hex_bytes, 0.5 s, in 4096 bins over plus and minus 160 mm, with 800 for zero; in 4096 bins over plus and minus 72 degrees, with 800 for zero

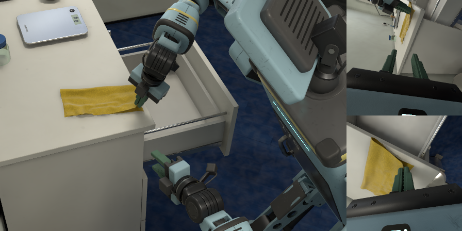R -24 1212 1255, -26 95 17, 79 31 -52, 2. L 32 1165 985, -55 21 81, 12 98 -17, 36. Camera 2064, 5 71 70, 100 -6 0

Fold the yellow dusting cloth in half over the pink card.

7F784E83282F7FF7F4F8F7FF8007FF800800800AC7
